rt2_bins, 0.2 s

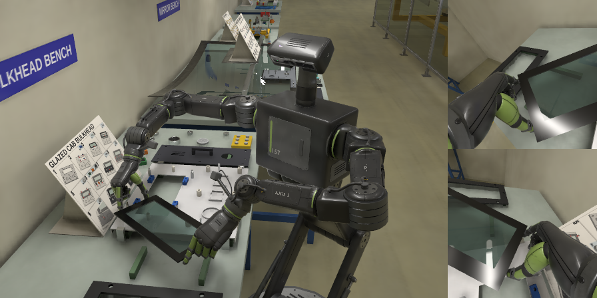R 498 -313 110, -2 34 -94, 100 6 0, 59, tips 18 -6 123, 16 93 127, 7 43 74, -10 41 66, -21 40 59. L 495 19 108, 2 -33 -94, -100 -4 0, 68, tips 10 8 123, 15 -106 124, 6 -43 74, -10 -40 66, -22 -39 60. Base. Camera 1075 712 846, -63 -65 -43, -71 70 -1

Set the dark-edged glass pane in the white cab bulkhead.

0 120 125 128 128 129 119 95 127 127 128 128 129 128 128 128 128 128 128 128 128 128 128 132 124 128 128 128 119 80 128 128 128 127 127 127 128 128 128 128 128 128 128 128 128 128 128 128
